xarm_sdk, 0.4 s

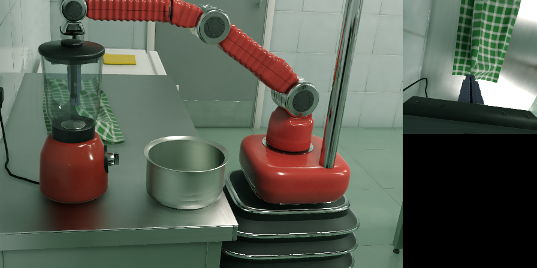R 734 102 128, -1 1 -100, -99 -16 1, 2. Camera 690 1697 693, -19 -90 -38, -98 18 7
arm.set_servo_cartesian([734.1, 101.6, 128.0, 179.4, 0.4, -81.0])
arm.set_gripper_position(16)

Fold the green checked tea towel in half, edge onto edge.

arm.set_servo_cartesian([742.0, 107.7, 108.6, 179.4, 0.4, -81.4])
arm.set_gripper_position(8)
